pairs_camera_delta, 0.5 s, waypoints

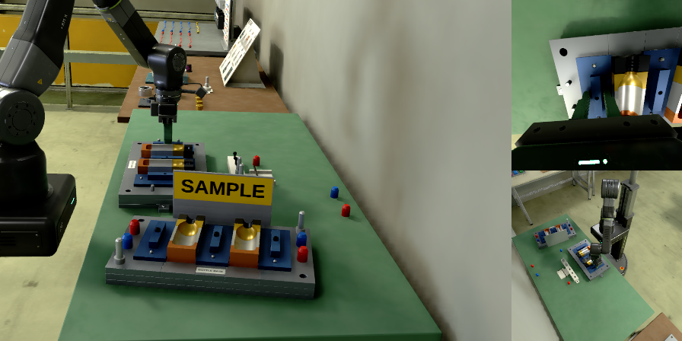R -237 -75 1485, -6 93 37, 12 37 -92, 26. Base. Camera 1412, 6 -93 -37

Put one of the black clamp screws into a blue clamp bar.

position x=+8 y=-21 z=-14 rotation rx=+0.5 ry=-3.2 rz=-1.5 grip=-1 | base forward=+0 left=+0 turn_left=+0.0
